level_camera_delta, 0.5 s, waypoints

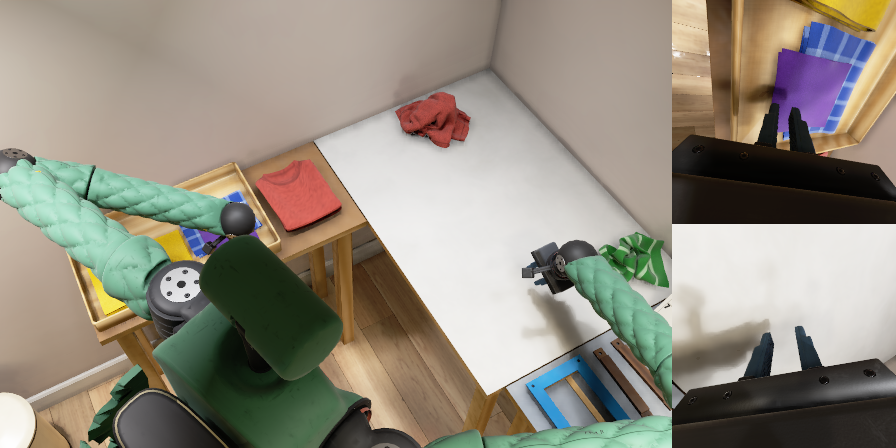R 438 1522 905, -19 91 38, -42 -42 80, 30. L -324 1559 1050, -19 91 36, -42 -40 81, 15. Base. Camera 1620, -3 82 57, 100 4 0

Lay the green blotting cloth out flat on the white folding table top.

R500500500 L530426489460519483505
